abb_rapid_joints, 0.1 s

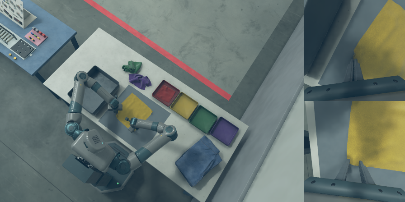R joints 93 23 -119 128 74 -66 26, 416 -79 813, 0 0 -100, 99 -13 0, 36. L joints 93 37 -119 127 75 -67 130, 450 165 818, 0 0 -100, 61 -80 0, 2. Torso joints 695. Base. Camera 41 -405 2976, 31 16 -94, 57 -82 5
T_ROB_R: MoveAbsJ [93.2,22.7,-119.5,128.1,73.8,-66.3,25.8], vmax, fine, tool0;
T_ROB_R: g_MoveTo 36.1;
T_ROB_L: MoveAbsJ [93.3,36.8,-118.7,127.3,75.2,-67.3,130.1], vmax, fine, tool0;
T_ROB_L: g_MoveTo 1.9;
Set_torso [695.4];
Set_base [0.0,0.0,0.0];

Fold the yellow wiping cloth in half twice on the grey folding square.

T_ROB_R: MoveAbsJ [92.9,22.7,-119.7,127.8,73.5,-66.1,25.6], vmax, fine, tool0;
T_ROB_R: g_MoveTo 32.1;
T_ROB_L: MoveAbsJ [93.3,36.8,-118.7,127.2,75.3,-67.3,130.0], vmax, fine, tool0;
T_ROB_L: g_MoveTo 0.0;
Set_base [0.0,-0.1,0.0];
